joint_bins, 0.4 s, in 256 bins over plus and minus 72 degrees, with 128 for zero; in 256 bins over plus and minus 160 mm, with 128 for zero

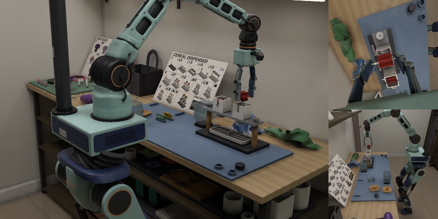R joints -1 37 -21 82 14 63 69, 578 -123 226, 0 0 -100, -100 1 0, 71. Torso joints 390. Base. Camera -707 -1142 669, 62 73 -30, 76 -64 1

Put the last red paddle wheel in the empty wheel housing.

128 129 128 129 128 126 128 110 128 128 128 128
